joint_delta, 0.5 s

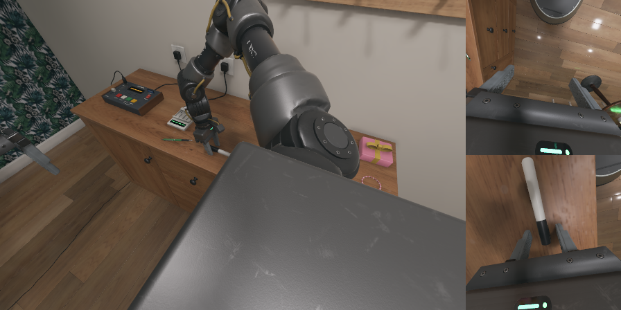R joints -67 129 19 101 -45 14 132, 394 -500 14, -21 0 -98, 0 100 0, 48. L joints 147 -11 -132 96 -28 51 -155, 456 -34 341, 0 0 -100, 0 100 0, 110. Torso joints 721. Camera 84 -68 612, 28 -56 -78, -89 -45 0

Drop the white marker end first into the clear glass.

R500500500500501500500452
